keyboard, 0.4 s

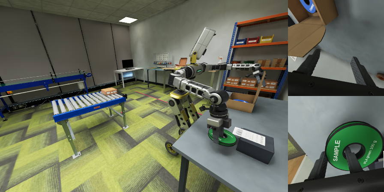R 340 396 392, 10 98 -15, 83 0 56, 39. L 1110 312 955, -26 64 -72, 86 49 12, 70. Base. Camera 1282, -2 36 93, 100 6 0

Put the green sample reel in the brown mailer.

R> d62 r28 w51 q9 x10
